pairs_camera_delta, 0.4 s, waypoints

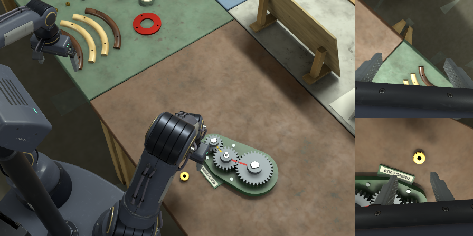R 38 136 1634, 4 52 85, -87 -40 28, 56. L -371 -172 1666, 4 52 85, -96 -23 18, 108. Camera 1569, -4 -52 -85

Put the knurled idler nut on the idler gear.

R: position x=-18 y=+27 z=+34 rotation rx=-0.5 ry=-6.7 rz=-10.2 grip=-1 | L: position x=+0 y=+0 z=+0
